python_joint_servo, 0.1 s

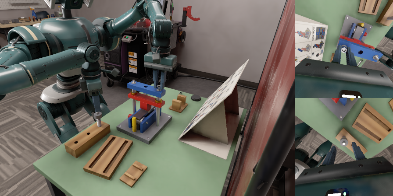R joints 87 49 -82 131 -87 95 -153, 327 -157 144, 0 1 -100, 82 -58 -1, 50. L joints 122 1 -125 68 -46 77 147, 517 2 217, -1 0 -100, -99 -11 1, 16. Torso joints 354. Base. Camera 827 -572 522, -47 74 -49, 84 54 1
right.servo_j([1.524, 0.862, -1.433, 2.295, -1.523, 1.661, -2.666])
right.gripper.move(0.050)
left.servo_j([2.126, 0.024, -2.179, 1.179, -0.809, 1.336, 2.558])
left.gripper.move(0.016)
torso.move(0.354)
base.move(0.000, 0.000, 0.000)

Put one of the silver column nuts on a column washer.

left.servo_j([2.124, 0.024, -2.180, 1.180, -0.810, 1.333, 2.559])
left.gripper.move(0.000)
